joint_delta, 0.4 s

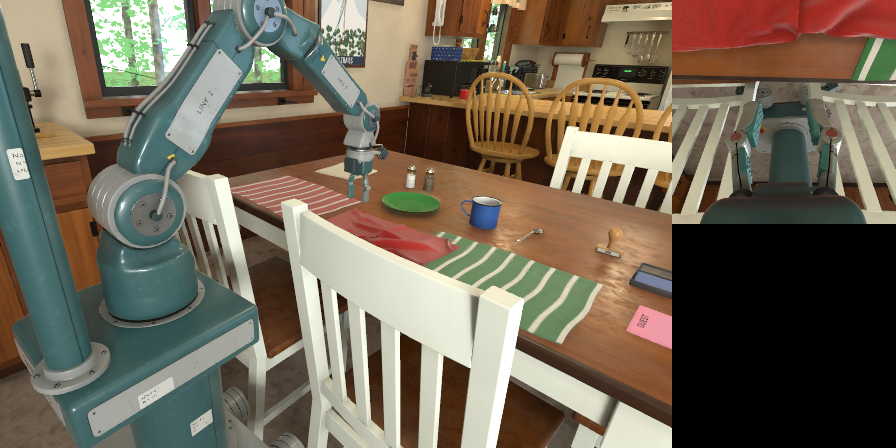R joints 94 33 95 0 52 -3, -16 -534 900, 0 0 -100, -100 2 0, 35. Base. Camera -585 248 1232, 58 -71 -39, -77 -64 3

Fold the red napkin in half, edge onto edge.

R501476524500501504509 B500500500
